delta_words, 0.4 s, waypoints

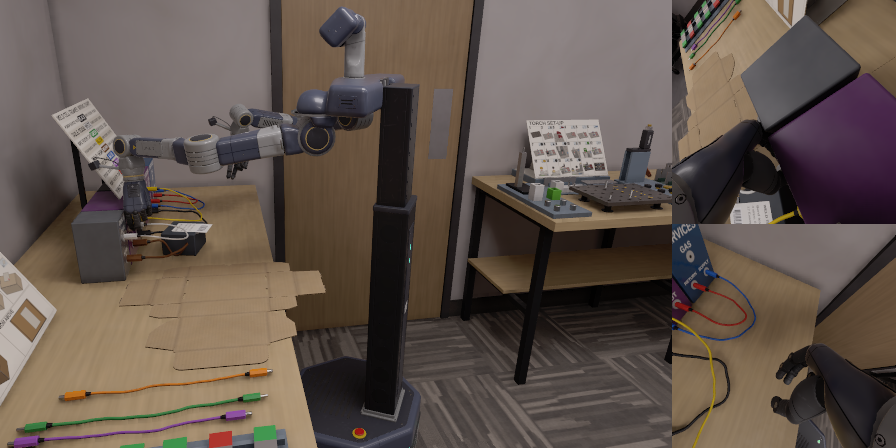R -389 488 1825, -19 92 -34, -4 34 94, 24, tips 14 27 125, 24 66 125, 7 66 125, -10 40 66, -21 39 60. L -600 542 1433, -8 91 41, -27 -42 87, 12, tips 9 -33 125, 24 -60 126, 6 -60 127, -10 -43 56, -22 -42 51. Base. Camera 667, 1 35 94, 100 -2 0

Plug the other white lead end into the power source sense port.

R right 1 tipaway 0 open 1t499499500i501500500m500500500r500501500l500500500 L right 16 down 3 away 6 ccw 2 open 12t502506499i499495499m500494499r500502503l501502502 B500500500
